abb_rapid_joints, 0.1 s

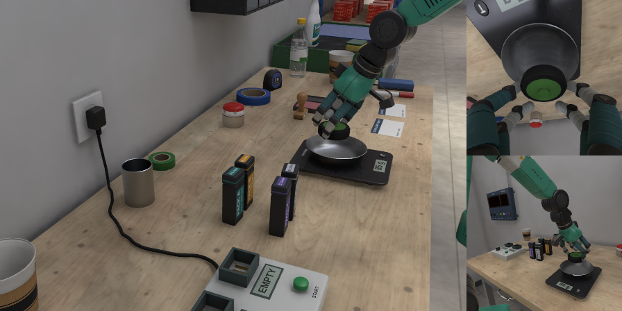R joints 61 9 124 1 22 -91, 281 -392 102, 22 -38 -90, 87 49 0, 66, tips 18 -41 147, 18 41 147, -18 26 145, -18 -25 145. Torso joints 735. Camera 851 391 484, -35 -82 -44, -92 38 1
MoveAbsJ [60.7,8.5,124.0,0.9,21.7,-90.9], vmax, fine, tool0;
g_MoveTo 66.0;
Set_thumb [18.5,-41.4,146.7];
Set_index [18.4,40.6,146.8];
Set_middle [-18.4,25.8,144.9];
Set_ring [-18.4,-25.3,144.8];
Set_torso [735.3];

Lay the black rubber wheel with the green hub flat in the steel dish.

MoveAbsJ [61.2,8.6,125.5,-0.2,20.2,-89.9], vmax, fine, tool0;
g_MoveTo 51.0;
Set_thumb [18.5,-29.9,145.2];
Set_index [18.4,22.7,144.3];
Set_middle [-18.4,24.9,145.0];
Set_ring [-18.4,-24.5,144.8];
